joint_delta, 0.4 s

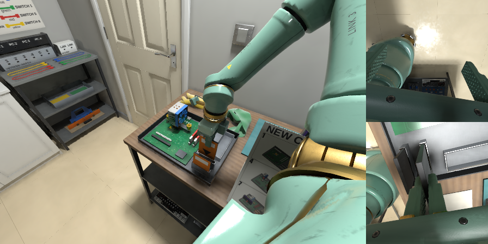R joints -21 134 -5 133 -93 43 24, 327 -354 145, 0 0 -100, 23 -97 0, 6. L joints 53 127 -63 127 127 -80 -63, 221 520 218, 0 0 -100, 100 0 0, 110. Torso joints 345. Base. Head -41 43. Camera 126 -54 567, 55 -48 -68, -66 -75 0

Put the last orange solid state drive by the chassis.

R482499506498487490518494 B500500500
